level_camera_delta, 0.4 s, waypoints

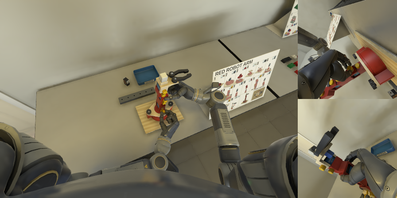R 66 479 301, -93 -1 -37, -37 -4 93, 42, tips 15 14 124, 24 71 125, 6 71 125, -10 43 56, -22 42 51. L 79 595 247, -31 9 95, -95 -8 -30, 9, tips 15 -34 124, 25 -59 125, 6 -57 124, -10 -43 56, -22 -42 51. Base. Head 2 61. Camera 1440, 0 87 49, 100 0 0

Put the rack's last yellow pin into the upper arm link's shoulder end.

R500501501500500500485t502539489i498481494m499482493r500500500l500500500 L496501509500500500491t503485495i497511496m500504498r500500500l500500500 B500500500
